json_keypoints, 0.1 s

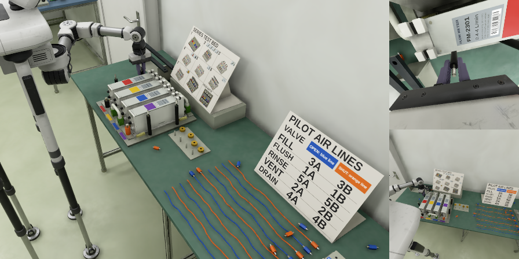R 683 96 118, 0 2 -100, -100 -2 0, 17. Base. Camera 53 -1466 1082, 41 65 -64, 85 -53 1
{"arm": {"points": [682.9, 93.7, 238.1, 701.3, 96.6, 118.2, 664.1, 96.0, 118.2]}, "base": [0.0, 0.0, 0.000]}

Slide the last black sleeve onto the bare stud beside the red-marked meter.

{"arm": {"points": [683.0, 93.7, 238.1, 709.6, 96.8, 118.1, 655.8, 95.8, 118.2]}, "base": [0.1, -0.1, 0.000]}
